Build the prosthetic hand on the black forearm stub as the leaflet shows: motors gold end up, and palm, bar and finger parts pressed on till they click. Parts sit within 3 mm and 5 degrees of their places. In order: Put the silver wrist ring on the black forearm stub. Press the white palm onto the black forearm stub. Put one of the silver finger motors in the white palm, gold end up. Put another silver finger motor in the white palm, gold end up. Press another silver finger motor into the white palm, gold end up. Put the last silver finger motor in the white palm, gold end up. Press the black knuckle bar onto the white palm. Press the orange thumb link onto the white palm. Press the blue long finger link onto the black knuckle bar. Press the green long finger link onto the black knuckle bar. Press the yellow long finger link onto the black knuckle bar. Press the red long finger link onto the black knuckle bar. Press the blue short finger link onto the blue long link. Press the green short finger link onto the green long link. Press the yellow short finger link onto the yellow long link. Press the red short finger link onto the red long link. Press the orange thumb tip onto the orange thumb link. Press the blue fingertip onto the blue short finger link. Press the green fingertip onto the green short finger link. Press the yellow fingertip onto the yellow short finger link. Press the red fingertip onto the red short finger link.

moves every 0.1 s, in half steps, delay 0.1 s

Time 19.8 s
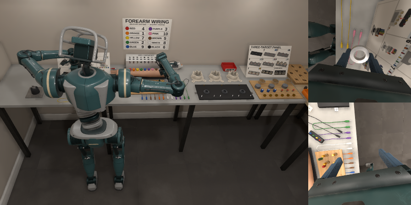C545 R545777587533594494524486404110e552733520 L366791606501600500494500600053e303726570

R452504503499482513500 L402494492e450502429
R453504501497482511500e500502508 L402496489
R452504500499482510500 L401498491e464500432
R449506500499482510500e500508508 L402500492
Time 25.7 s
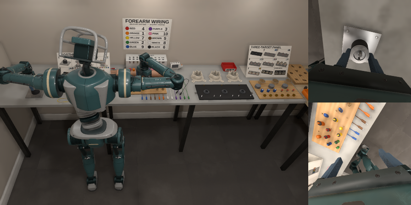C545 R499780587500600501575500434110e551731534 L278819599500600500494500600053e284734530

L500508500
L497506500
hold
L500500500
hold
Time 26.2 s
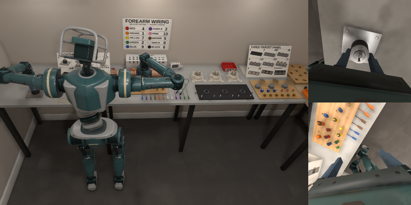C545 R499780587500600501575501434110e551731534 L278820599500600500494500600053e284734531

hold
hold
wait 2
L500502500500500500514
hold
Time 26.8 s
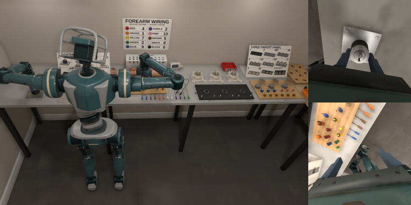C545 R499780587500600501575500434110e551731534 L278820599500600500494500600053e284734531

L500500500
hold
hold
L500490500
